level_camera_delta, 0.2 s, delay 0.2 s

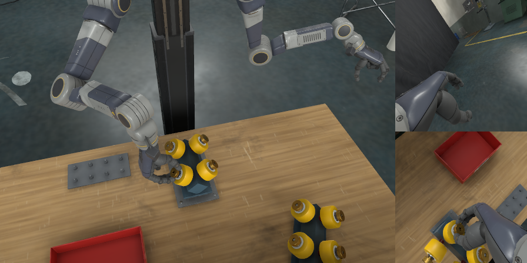R -70 742 482, 68 71 17, -62 69 -37, 20, tips 15 29 124, 25 63 126, 6 65 125, -10 43 56, -22 41 51. L 665 789 945, 20 97 -14, -94 23 26, 62, tips 15 -8 124, 24 -85 125, 6 -85 125, -10 -40 67, -21 -39 59. Base. Camera 870, 0 76 65, 100 0 0

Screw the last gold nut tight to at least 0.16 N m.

R501500502500499500502t500498500i500502500m500502500r500500499l500500500 L500500500500500500501t500500500i500501500m500500500r500500500l500500500 B500500500
